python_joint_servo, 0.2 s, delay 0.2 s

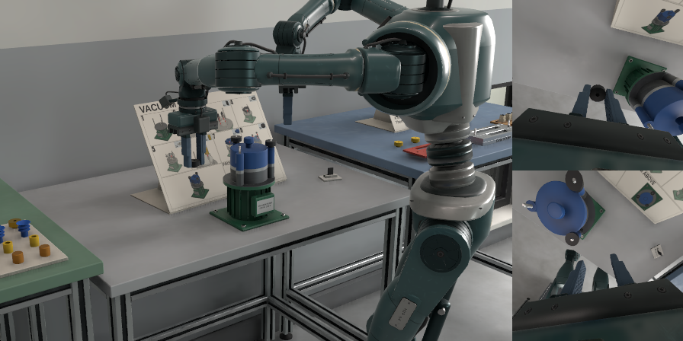R joints 113 21 -111 111 -73 73 60, 380 -43 251, 0 -1 -100, 38 -92 1, 46. L joints 92 33 -102 81 -87 80 22, 532 175 179, 0 0 -100, -45 -89 0, 27. Torso joints 460. Base. Camera -211 1540 655, 37 -87 -31, -92 -39 0
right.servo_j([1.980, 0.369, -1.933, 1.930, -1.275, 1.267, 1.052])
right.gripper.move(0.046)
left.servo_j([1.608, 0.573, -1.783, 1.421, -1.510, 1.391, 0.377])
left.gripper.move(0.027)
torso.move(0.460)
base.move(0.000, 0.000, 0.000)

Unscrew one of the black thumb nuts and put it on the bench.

right.servo_j([1.950, 0.215, -1.932, 1.774, -1.247, 1.253, 1.291])
left.servo_j([1.498, 0.532, -1.794, 1.194, -1.541, 1.309, -0.095])
left.gripper.move(0.000)
